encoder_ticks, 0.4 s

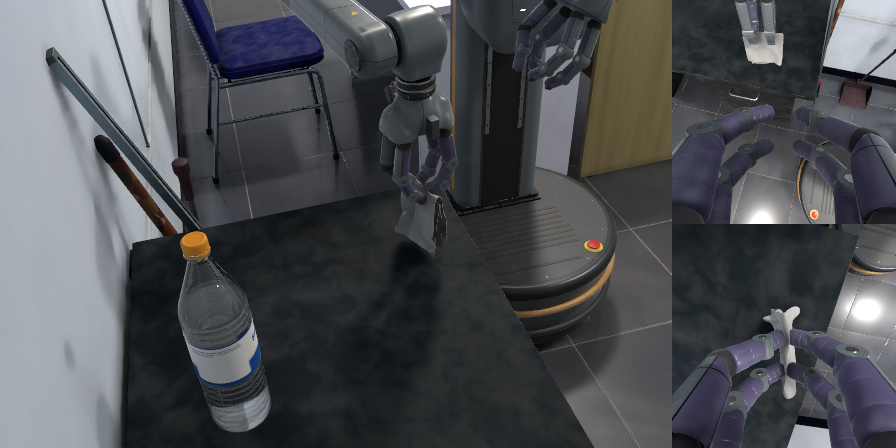R joints -26 110 24 97 -73 84 91, 555 -421 127, 0 0 -100, -23 97 0, 0, tips 22 -6 176, 22 12 176, -22 10 176, -22 -7 176. L joints 98 32 -80 110 -80 66 -88, 446 -173 240, 12 -57 -81, -98 -20 0, 23, tips 22 21 176, 22 -21 176, -22 -21 176, -22 21 176. Torso joints 429. Camera 1479 -692 817, -78 11 -62, 21 97 -10
1752,3295,2319,3149,1218,3008,3086,0,22,-6,176,22,12,176,-22,10,176,-22,-7,176,3163,2409,1143,3305,1141,2797,1047,23,22,21,176,22,-21,176,-22,-21,176,-22,21,176,429

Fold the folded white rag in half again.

1752,3295,2319,3148,1218,3008,3086,0,22,28,154,22,-35,144,-22,-38,143,-22,40,142,3163,2409,1143,3305,1141,2796,1047,23,22,21,176,22,-21,176,-22,-21,176,-22,21,176,429
